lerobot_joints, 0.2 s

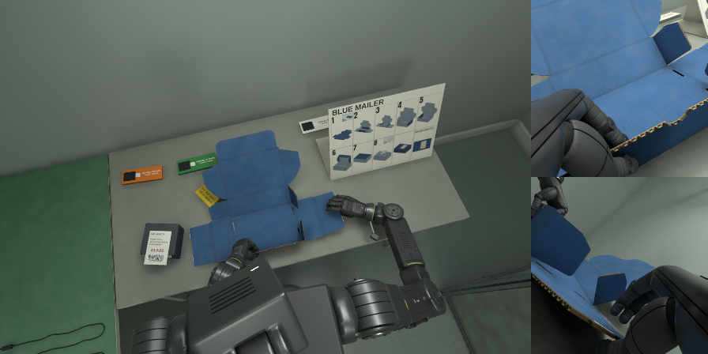R joints -10 43 -2 79 131 -67 -110, 397 -295 844, 33 59 -74, 30 68 67, 26, tips 13 19 105, 17 58 105, 3 58 105, -10 58 102, -23 60 92. L joints -23 14 -34 128 -4 -57 45, 306 -1 850, -1 -47 -88, -100 2 1, 0, tips 12 -25 104, 17 -34 102, 4 -35 102, -10 -39 102, -23 -40 91. Torso joints 797. Base. Camera 90 -31 1947, 40 -4 -92, -17 -98 -3
{"right_j1.pos": -10.3, "right_j2.pos": 42.5, "right_j3.pos": -1.9, "right_j4.pos": 78.7, "right_j5.pos": 130.8, "right_j6.pos": -67.5, "right_j7.pos": -110.2, "right_grip.pos": 33, "right_thumb_x.pos": 12.7, "right_thumb_y.pos": 18.7, "right_thumb_z.pos": 104.9, "right_index_x.pos": 17.3, "right_index_y.pos": 57.8, "right_index_z.pos": 104.9, "right_middle_x.pos": 3.3, "right_middle_y.pos": 57.6, "right_middle_z.pos": 105.3, "right_ring_x.pos": -10.3, "right_ring_y.pos": 58.2, "right_ring_z.pos": 102.3, "right_little_x.pos": -23.2, "right_little_y.pos": 59.5, "right_little_z.pos": 92.1, "left_j1.pos": -22.7, "left_j2.pos": 13.6, "left_j3.pos": -33.9, "left_j4.pos": 128.0, "left_j5.pos": -4.2, "left_j6.pos": -56.9, "left_j7.pos": 45.0, "left_grip.pos": 0, "left_thumb_x.pos": 11.8, "left_thumb_y.pos": -24.6, "left_thumb_z.pos": 103.8, "left_index_x.pos": 16.9, "left_index_y.pos": -33.9, "left_index_z.pos": 102.3, "left_middle_x.pos": 4.0, "left_middle_y.pos": -35.0, "left_middle_z.pos": 101.7, "left_ring_x.pos": -10.4, "left_ring_y.pos": -38.5, "left_ring_z.pos": 102.5, "left_little_x.pos": -23.5, "left_little_y.pos": -39.9, "left_little_z.pos": 91.3, "t1.pos": 796.9, "forward.pos": 0.0, "left.pos": 0.0, "turn_left.pos": 0.0}

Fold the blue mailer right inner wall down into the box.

{"right_j1.pos": -4.1, "right_j2.pos": 42.3, "right_j3.pos": -4.8, "right_j4.pos": 75.2, "right_j5.pos": 129.9, "right_j6.pos": -67.5, "right_j7.pos": -108.5, "right_grip.pos": 32, "right_thumb_x.pos": 12.9, "right_thumb_y.pos": 19.5, "right_thumb_z.pos": 104.9, "right_index_x.pos": 17.3, "right_index_y.pos": 57.2, "right_index_z.pos": 105.4, "right_middle_x.pos": 3.3, "right_middle_y.pos": 57.2, "right_middle_z.pos": 105.0, "right_ring_x.pos": -10.2, "right_ring_y.pos": 57.5, "right_ring_z.pos": 102.3, "right_little_x.pos": -22.9, "right_little_y.pos": 59.1, "right_little_z.pos": 92.1, "left_j1.pos": -26.2, "left_j2.pos": 14.2, "left_j3.pos": -34.1, "left_j4.pos": 126.2, "left_j5.pos": -9.0, "left_j6.pos": -48.2, "left_j7.pos": 45.6, "left_grip.pos": 0, "left_thumb_x.pos": 14.4, "left_thumb_y.pos": -53.4, "left_thumb_z.pos": 91.8, "left_index_x.pos": 14.6, "left_index_y.pos": -19.2, "left_index_z.pos": 93.0, "left_middle_x.pos": 4.9, "left_middle_y.pos": -26.1, "left_middle_z.pos": 95.4, "left_ring_x.pos": -10.4, "left_ring_y.pos": -39.3, "left_ring_z.pos": 102.4, "left_little_x.pos": -23.2, "left_little_y.pos": -40.4, "left_little_z.pos": 92.2, "t1.pos": 796.7, "forward.pos": -0.1, "left.pos": -0.1, "turn_left.pos": 0.0}
